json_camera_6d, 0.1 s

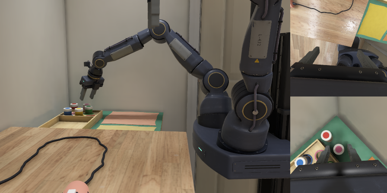R -297 2 1517, -37 79 49, 69 -13 72, 50. L 22 -199 805, 0 98 18, -5 -17 98, 110. Base. Camera 362, 0 -98 -17
{"right": {"position": [-0.297, 0.002, 1.517], "rotation": [-0.629, -0.599, 0.496, 0.686, -0.127, 0.716], "gripper": 0.050}, "left": {"position": [0.022, -0.199, 0.805], "rotation": [-0.999, 0.009, -0.053, -0.054, -0.175, 0.983], "gripper": 0.110}, "base": [0.000, 0.000, 0.000]}

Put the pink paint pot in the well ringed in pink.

{"right": {"position": [-0.297, 0.006, 1.517], "rotation": [-0.628, -0.599, 0.497, 0.688, -0.128, 0.715], "gripper": 0.050}, "left": {"position": [0.022, -0.199, 0.805], "rotation": [-0.999, 0.009, -0.053, -0.054, -0.175, 0.983], "gripper": 0.110}, "base": [0.000, 0.000, 0.000]}
